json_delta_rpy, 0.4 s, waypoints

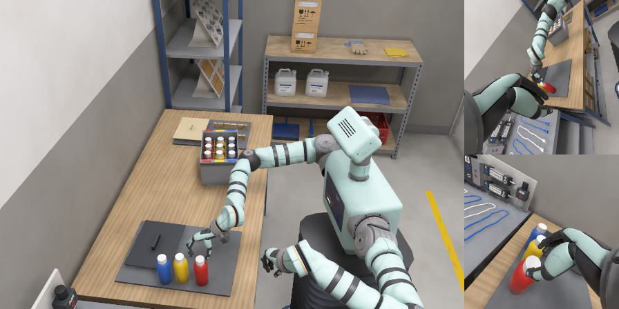R 579 50 160, 18 29 -94, 93 -36 7, 44, tips 12 11 104, 18 68 105, 3 68 105. L 363 282 341, 4 -4 -100, -50 86 -6, 12, tips 12 -27 105, 17 -52 105, 4 -51 106. Base. Camera 554 993 1307, -8 -80 -60, -99 11 -1

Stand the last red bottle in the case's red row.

{"right": {"position": {"x": 0.2, "y": -0.2, "z": -25.0}, "thumb": {"thumb_x": 0.1, "thumb_y": -0.2, "thumb_z": 0.0}, "index": {"index_x": 0.0, "index_y": 0.2, "index_z": 0.0}, "middle": {"middle_x": 0.0, "middle_y": 0.1, "middle_z": 0.0}}, "left": {"position": {"x": 0.1, "y": -0.1, "z": 0.0}, "thumb": {"thumb_x": 0.0, "thumb_y": 0.2, "thumb_z": 0.0}, "index": {"index_x": 0.0, "index_y": 0.1, "index_z": 0.0}, "middle": {"middle_x": 0.0, "middle_y": -0.1, "middle_z": 0.0}}, "base": {"forward": 0.0, "left": 0.1, "turn_left": 0.0}}
